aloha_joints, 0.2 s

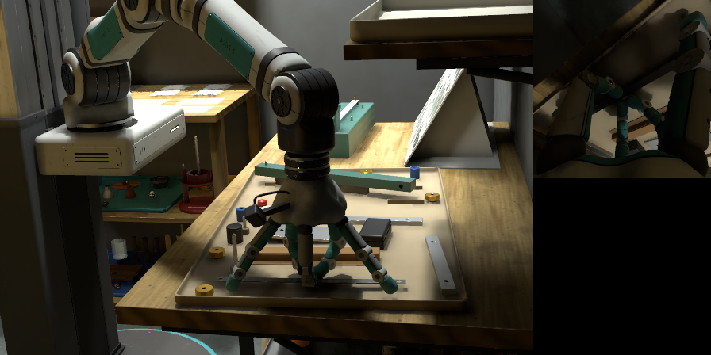R joints 42 55 59 -2 64 -135, 582 -473 13, 0 -3 -100, -7 100 -3, 10, tips 0 -13 134, 103 -33 137, 8 11 133, -8 11 133, -106 -34 135. Torso joints 513. Base. Camera 761 -1383 438, -24 93 -29, 97 23 -6
[0.728, 0.968, 1.032, -0.027, 1.117, -2.353, 0.07, 0.000, -0.013, 0.134, 0.103, -0.033, 0.137, 0.008, 0.011, 0.133, -0.008, 0.011, 0.133, -0.106, -0.034, 0.135, 0.513, 0.000, 0.000, 0.000]

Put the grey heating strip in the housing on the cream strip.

[0.728, 0.945, 1.024, -0.025, 1.146, -2.354, 0.00, 0.000, -0.009, 0.131, 0.103, -0.033, 0.137, 0.007, 0.008, 0.132, -0.007, 0.008, 0.132, -0.108, -0.035, 0.134, 0.513, 0.000, 0.000, 0.001]
